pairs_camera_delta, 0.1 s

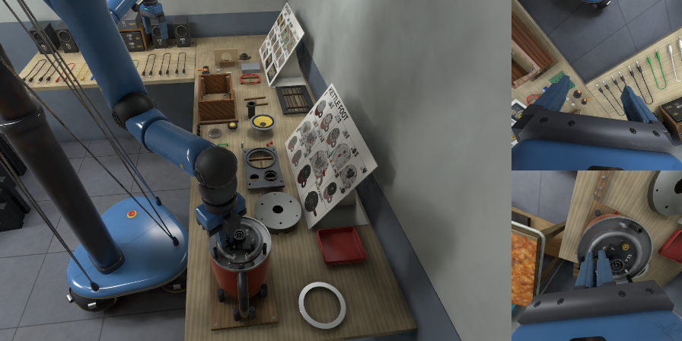R -71 153 730, 0 71 70, 77 -44 46, 9. L -439 -608 1421, 0 71 70, -80 -42 43, 94. Base. Camera 841, 0 -71 -70

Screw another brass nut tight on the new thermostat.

R: position x=+1 y=-1 z=+1 rotation rx=+0.0 ry=+9.9 rz=+9.9 grip=+15 | L: position x=+0 y=+0 z=+0 | base forward=+0 left=+0 turn_left=+0.0
